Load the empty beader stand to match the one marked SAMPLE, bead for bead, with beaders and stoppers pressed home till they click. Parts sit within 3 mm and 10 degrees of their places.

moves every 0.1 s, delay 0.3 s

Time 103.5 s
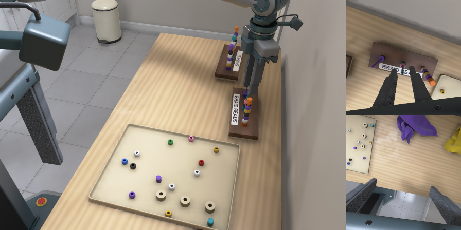C543 R461574295499600500481500402128e403533238 L559635430500600500520500402029e490568480

L472499459500485501500e503496487
L469505453500482501500e505501482
L469516454500482500500
L472528458500483500500
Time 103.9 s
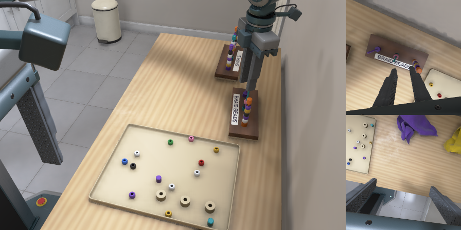C543 R461573295499600500481500402128e403533238 L553629422501600500530500404029e490563480

L475538464499485500500
L476543466499486501500
L475545467499487500500
L475543468500488500500
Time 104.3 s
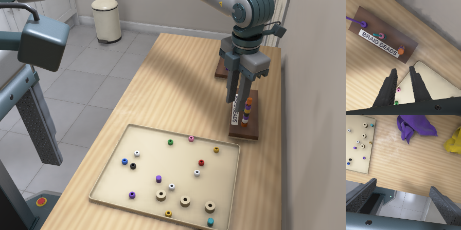C543 R461574295499600500481500402128e403533238 L543635406500600501550501413029e491565475

L480532476500491500500
L487519486499494500500
L494507495
hold
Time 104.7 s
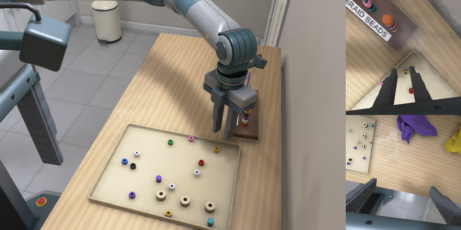C543 R461574295499600500481500402128e403533238 L534651394500600501563501422029e492574468

hold
hold
hold
hold
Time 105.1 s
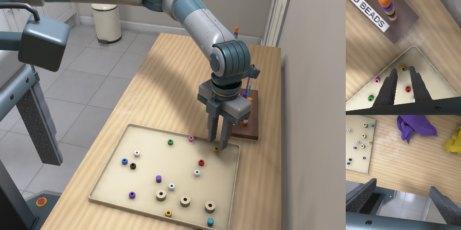C543 R461574295499600500481500402128e403533238 L532655392500600500566500424029e492577466

hold
L500499502
hold
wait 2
L499505500
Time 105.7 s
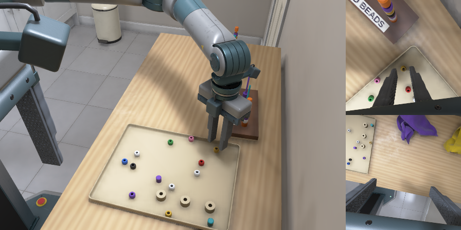C543 R461574295499600500481500402128e403533238 L532654392500600500565500424029e492577466

L500511500
L499517500
L499517500
L498514500
L499509501
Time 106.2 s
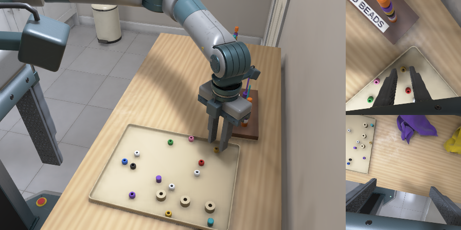C543 R461574295499600500481500402128e403533238 L532656392500600500566500424029e492578466

L499504501
hold
hold
L499499501500500500470
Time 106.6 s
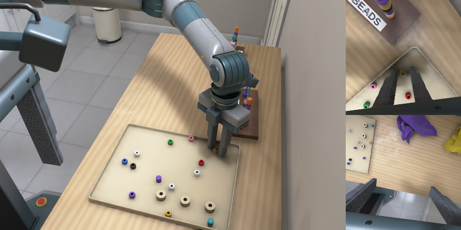C543 R461574295499600500481500402128e403533238 L532662391500600500566500424029e492581465

hold
hold
hold
hold
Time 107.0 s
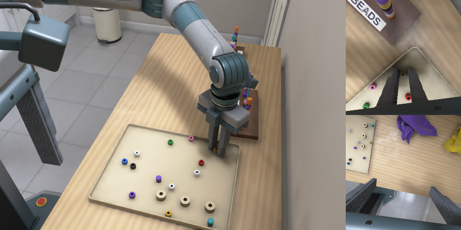C543 R461574295499600500481500402128e403533238 L532662392500600500566500424014e492581465

hold
L499489500
L500478502
L505463509500502500500
L511454519500504500500
L517449528500507500500
L521449535500508500500
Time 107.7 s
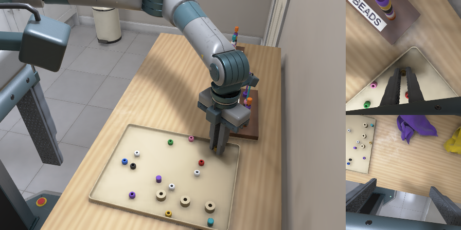C543 R461574295499600500481500402128e403533238 L532659391500600500565500424014e492579466

L525450539500509500500
L528452543500510500500
L531462547501511500500
L534474551501512500500
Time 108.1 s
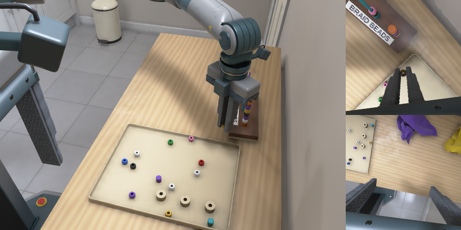C543 R461574295499600500481500402128e403533238 L538643399500600500560500420014e492570471

L536485554500513500500
L535491554500513500500
L525495541500510499500
L513498524501506499500
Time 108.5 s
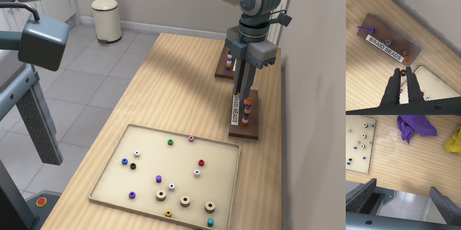C543 R461574295499600500481500402128e403533238 L549629415500600500549500413014e491563477

L504499510
hold
hold
L499499500
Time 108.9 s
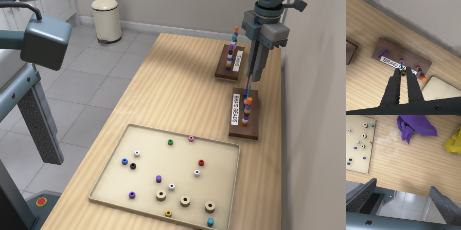C543 R461574295499600500481500402128e403533238 L559627430499600499537500407014e490562479

hold
hold
hold
hold
L498499500
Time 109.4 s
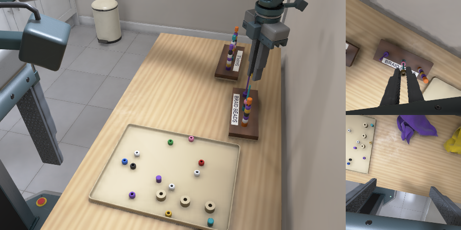C543 R461574295499600500481500402128e403533238 L560627431500600500537500407014e490562479

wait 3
L497509500
L495517500
L495522500
L497521501
L497524501
L497530500
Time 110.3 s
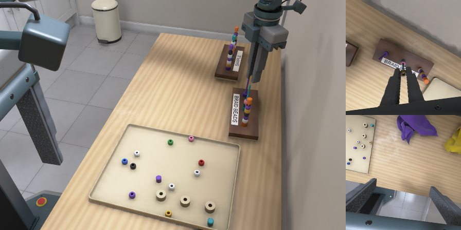C543 R461574295499600500481500402128e403533238 L559629430500600501537501407014e490564479

L498532501
L499530501
L499521501
L499513500500500499515
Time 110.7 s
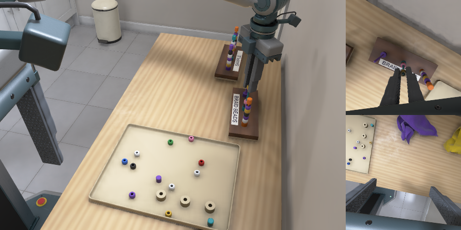C543 R461574295499600500481500402128e403533238 L558638430500600500537501407014e490568480

hold
hold
hold
hold
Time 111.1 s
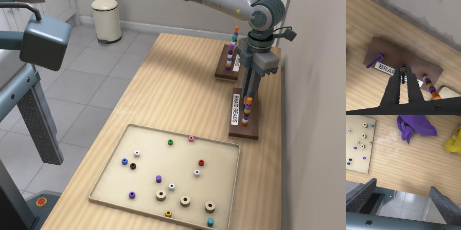C543 R461574295499600500481500402128e403533238 L558647430500600500537500407025e490573480

L499499501
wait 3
L498491501
L498481501
L498464500
L497453499
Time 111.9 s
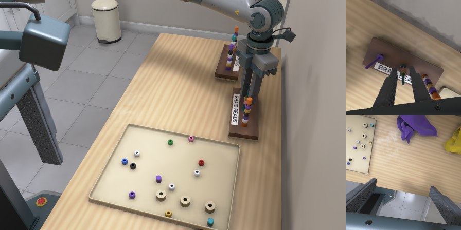C543 R461574295499600500481500402128e403533238 L559648430500600501537500407029e490573480

L495456497
Re503501501 L492469495e501482498
L488487493500495501500
L485499490500490501500
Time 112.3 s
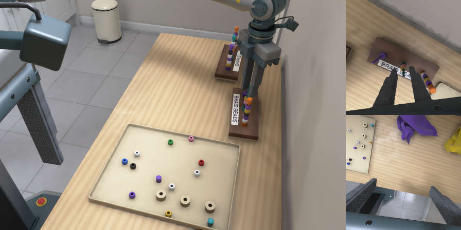C543 R461574295499600500481500402128e403533238 L558638430500600501537500407029e490568481

L478510485500484500500
L472516481500481500500
L466519479499480500500
L464519478499479500500
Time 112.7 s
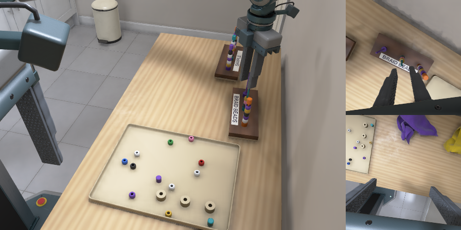C543 R461574295499600500481500402128e403533238 L555631428500600501542501409029e489563482

L463520477499479500500
L463520475500479501500
L462520475500479501500
L462520474500479501500
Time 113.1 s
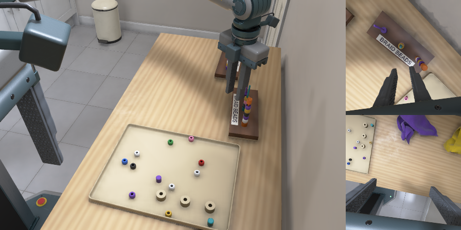C543 R461574295499600500481500402128e403533238 L544637421500600500562500422029e488567485

L463519475499479500500
L463520475499479500500
L463521476499478500500
L465521477500479500500
